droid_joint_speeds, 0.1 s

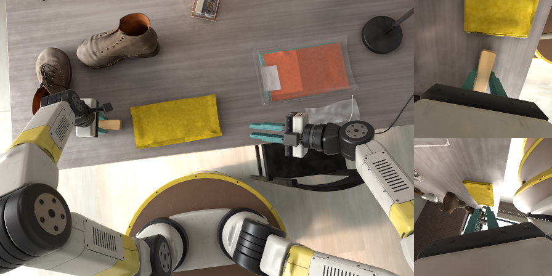R joints 117 26 87 134 27 54 -150, 396 -196 157, 28 79 -55, -90 1 -44, 18. L joints 7 20 -11 118 -8 40 73, 496 291 24, -1 0 -100, -99 11 1, 33. Camera 302 -43 942, 11 -1 -99, -13 -99 0

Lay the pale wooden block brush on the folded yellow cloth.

[0.00, 0.00, 0.00, 0.00, 0.00, 0.00, 0.00, 0.84, -0.07, -0.12, 0.00, -0.01, -0.01, 0.14, 0.06, 1.00]
